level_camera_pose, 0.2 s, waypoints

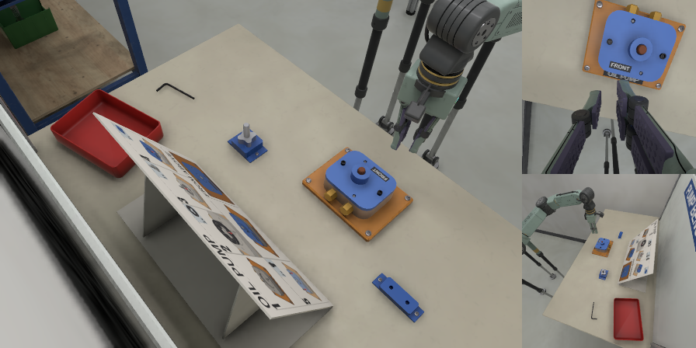R 264 615 504, -4 100 -4, -82 -1 57, 18. Base. Camera 766, -1 82 57, 100 1 0
R566654376496600496418499557018 B500500500

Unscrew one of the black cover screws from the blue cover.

R562653371498600498419500558018
